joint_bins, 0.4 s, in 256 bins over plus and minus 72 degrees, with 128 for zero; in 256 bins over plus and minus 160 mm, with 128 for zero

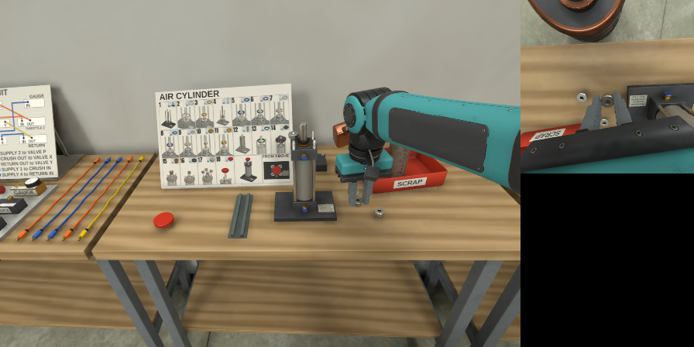R joints -4 -15 118 0 77 8, 494 29 73, 0 0 -100, 7 100 0, 22. Base. Camera -18 317 539, 83 -10 -56, -17 -98 -9

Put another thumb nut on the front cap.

128 128 120 129 136 100 0 128 128 128
